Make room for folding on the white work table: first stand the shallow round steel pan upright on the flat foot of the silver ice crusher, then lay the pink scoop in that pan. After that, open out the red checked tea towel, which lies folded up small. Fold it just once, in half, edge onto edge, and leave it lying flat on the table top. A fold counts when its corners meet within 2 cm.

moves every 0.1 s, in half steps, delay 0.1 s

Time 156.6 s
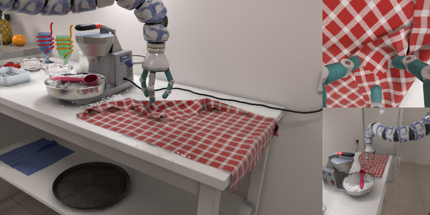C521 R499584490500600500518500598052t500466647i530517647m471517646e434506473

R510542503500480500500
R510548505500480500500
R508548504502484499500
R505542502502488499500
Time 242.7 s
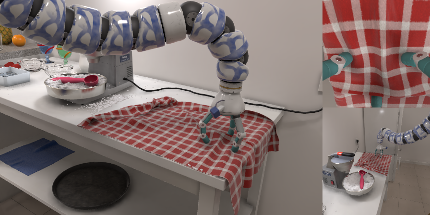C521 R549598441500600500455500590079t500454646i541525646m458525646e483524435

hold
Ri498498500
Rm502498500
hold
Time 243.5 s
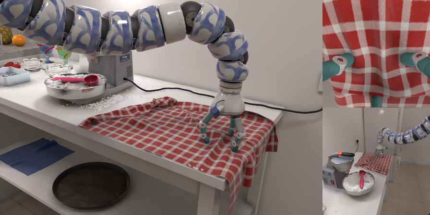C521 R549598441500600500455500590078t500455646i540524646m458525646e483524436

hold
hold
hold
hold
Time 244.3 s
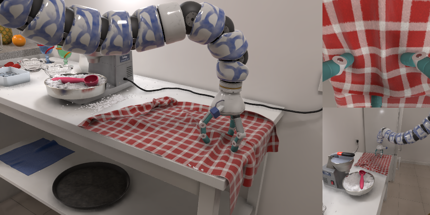C521 R549598441500600500455500590078t500455646i540524646m458525646e483524436

hold
hold
hold
hold
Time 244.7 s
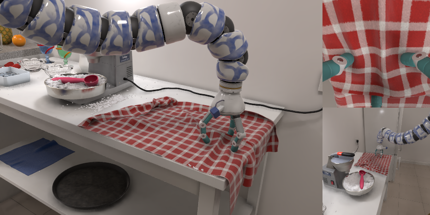C521 R549598441500600500455500590078t500455646i540524646m458525646e483524436

hold
hold
hold
hold
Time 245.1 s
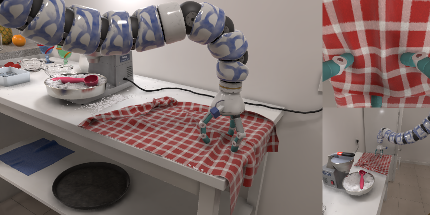C521 R549598441500600500455500590078t500455646i540524646m458525646e483524436

hold
hold
hold
hold
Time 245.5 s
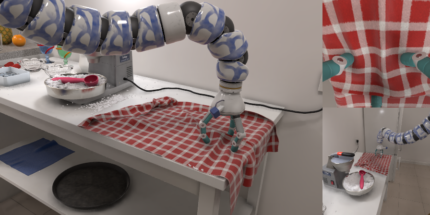C521 R549598441500600500455500590078t500455646i540524646m458525646e483524436

hold
hold
hold
hold
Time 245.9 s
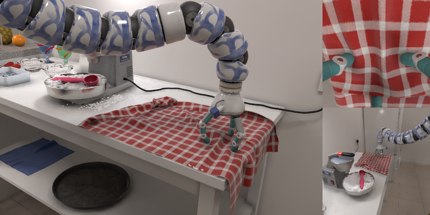C521 R549598441500600500455500590078t500455646i540524646m458525646e483524436

hold
hold
hold
hold
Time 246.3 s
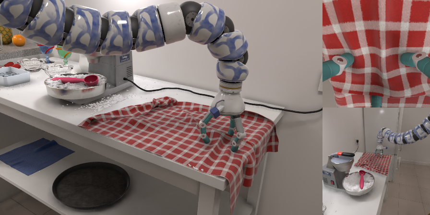C521 R549598441500600500455500590078t500455646i540524646m458525646e483524436

R495490498
R492468503498498501500
R482456527499492498500i499499501
R468452560501484496500m501499500e463472559
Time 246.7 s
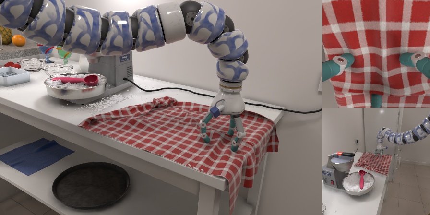C521 R549596441500600500455500589076t500456646i539523646m459524647e482523437

R456460592502474493500t500488501i510505501m492504500e447470578
R450466613501468491500t500485500i512507500m490506500e437472587
R443470623501464491500t500488500m491505500e433480587
R438474625501462491500e426484587
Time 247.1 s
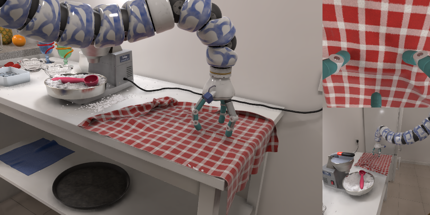C521 R541589458505600501441502581099t500442647i549529647m451528647e472519451

R431476625502464493500
R427478620502464495500
R423478620502466495500
R420480617501466496500
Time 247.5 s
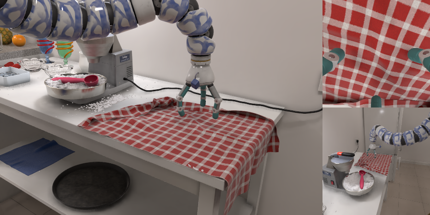C521 R530586479508600504426503567102t500441647i551530646m449529647e459517464

R417480615501466497500
R417482614499466498500e432478561
R420482610499468498500e439476555
R423484603499470498500
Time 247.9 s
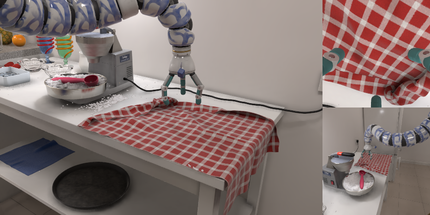C521 R519583495508600506416504554102t500441647i551530646m449529647e448514474

R438486583502476499500
R451488561502482499500
R471492538
R483494519500494500500
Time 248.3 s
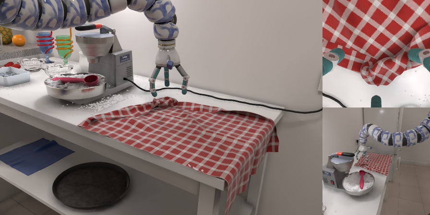C521 R509581508508599507409505542102t500441647i551530646m449529647e441512479

hold
hold
R497498499
hold
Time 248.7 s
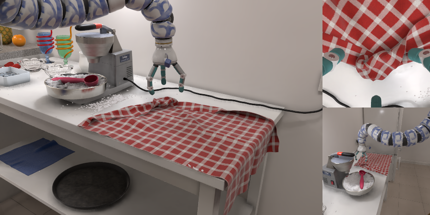C521 R508581510508599507408504540102t500441647i551530646m449529647e441512480

hold
hold
R499498498
hold
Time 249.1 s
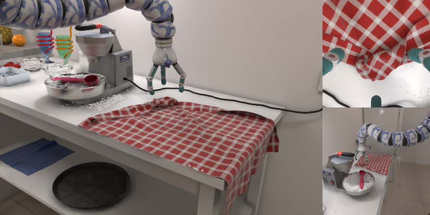C521 R508581510508599507408504540102t500441647i551530646m449529647e441512479

hold
hold
hold
R498502511t500511500i493496500m507496500
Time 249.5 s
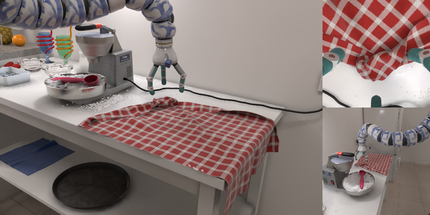C521 R508581510508599507409504540102t500441647i551530646m449529647e441512479

R499508522499498503500t500515500i489494500m510494500
R500514530497496503500t500512500i489494500m510494500
R499516534495494504500t500505500i490494500m510494500
R499518534497494503500t500511500i490494500m510494500
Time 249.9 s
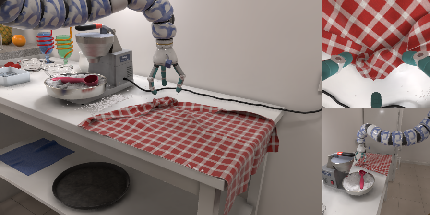C521 R508583513507600505408504539077t500455647i541524647m459524647e445512480

R497516535498494505500t500511500i490494500m511494500
R497518535498494505500t500512500i490494500m511494500
R499516534498496505500t500502500i499499500m502499500
R499516534497496503500t500510497i488493496m512493496
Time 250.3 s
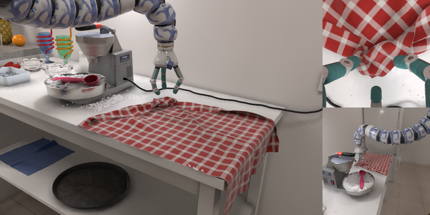C521 R508586520504600503406502535050t500467647i529517647m472516647e451512480

R498516532498496505500t500505500i496498500m504498500
R498518530498496505500
R498518530499496504500t500506498i493496498m508496497
R498522524499496503500t500499500i500500501m499500500
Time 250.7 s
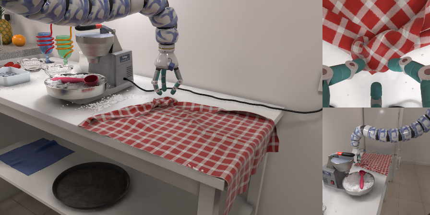C521 R509589525501600501406501534040t500473646i525514646m476514647e460510480

R495530517m498501501
R500532506
R498534501
R497524499
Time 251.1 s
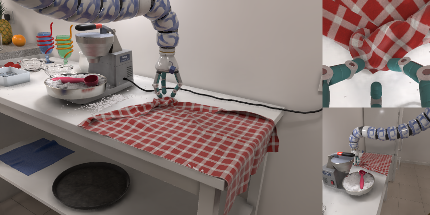C521 R509594527500600500405501532040t500472646i524514647m476514647e464511479

hold
hold
hold
hold
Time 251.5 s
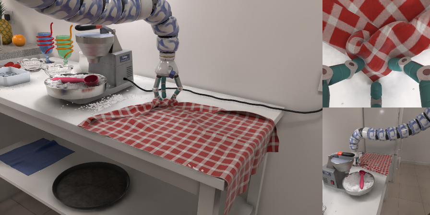C521 R509597527500600500405500532040t500472646i524514647m476514647e464512479

Rt500504500i495497500m505497500
hold
Rt500504501i495497500m505497500
Rt500504501i495497500m505497500
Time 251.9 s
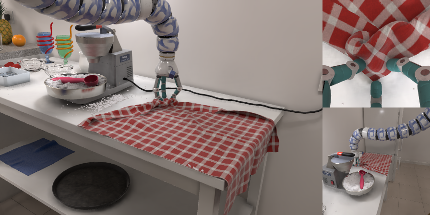C521 R509597527500600500405500532032t500475646i520512647m480512647e464512479

Rt500505500i495497500m505497500
Rt500506500i495497500m505497500
Rt500506500i495497500m505497500
Rt500506500i495497500m505497500
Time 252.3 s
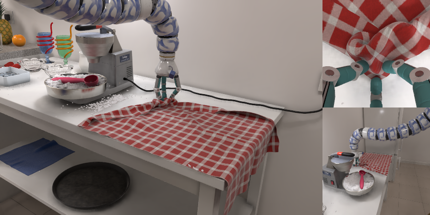C521 R509597527500600500405500532020t500481647i515509647m485508647e464512479

Rt500506499i494497499m505497499
Rt500506499i494497499m505497499
Rt500506500i495497500m505497500
Rt500505500i496497500
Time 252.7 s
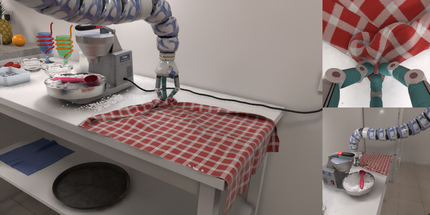C521 R509597527500600500405500532005t500489647i508505647m491505647e464512479

Rt500505500i495497500m505497500
Rt500507499i494496499m506496499
Rt500508499i493496499m507496499
Rt500505498i494496497m505497498
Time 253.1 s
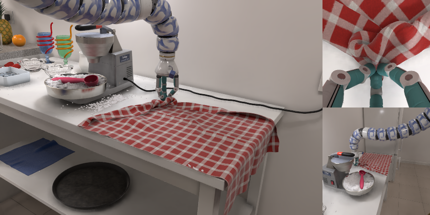C521 R509597527500600500405500532002t500491649i508505649m493504648e464512479

Rt500520489i476486483m522487484
Rt500531479i463478466m535480468
Rt500537471i457474454m541476456
hold
